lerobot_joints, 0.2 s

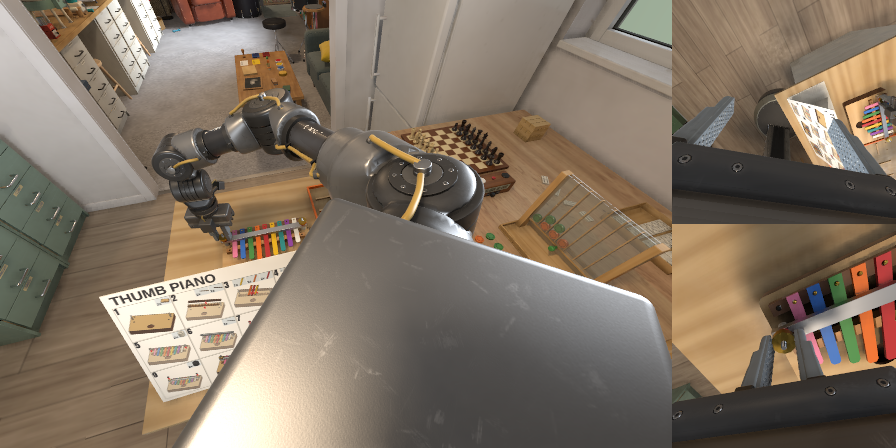R joints 77 36 -96 72 -74 -6 8, 576 -339 868, 0 -1 -100, -88 -48 0, 25. L joints 127 -11 -143 43 -83 67 129, 624 108 1279, 0 0 -100, 0 -100 0, 110. Torso joints 810. Head -66 52. Camera 81 -69 1499, 25 -56 -79, -91 -41 0
{"right_j1.pos": 77.3, "right_j2.pos": 35.8, "right_j3.pos": -96.2, "right_j4.pos": 72.4, "right_j5.pos": -74.0, "right_j6.pos": -6.0, "right_j7.pos": 7.9, "right_grip.pos": 22, "left_j1.pos": 127.5, "left_j2.pos": -10.9, "left_j3.pos": -142.7, "left_j4.pos": 43.2, "left_j5.pos": -83.5, "left_j6.pos": 67.0, "left_j7.pos": 129.1, "left_grip.pos": 100, "t1.pos": 810.3, "pan.pos": -66.1, "tilt.pos": 51.9}

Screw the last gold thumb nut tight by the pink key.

{"right_j1.pos": 76.5, "right_j2.pos": 35.8, "right_j3.pos": -94.5, "right_j4.pos": 71.9, "right_j5.pos": -75.0, "right_j6.pos": -6.9, "right_j7.pos": 16.2, "right_grip.pos": 18, "left_j1.pos": 127.5, "left_j2.pos": -10.9, "left_j3.pos": -142.8, "left_j4.pos": 43.2, "left_j5.pos": -83.4, "left_j6.pos": 67.0, "left_j7.pos": 129.1, "left_grip.pos": 100, "t1.pos": 810.2, "pan.pos": -65.9, "tilt.pos": 51.9}
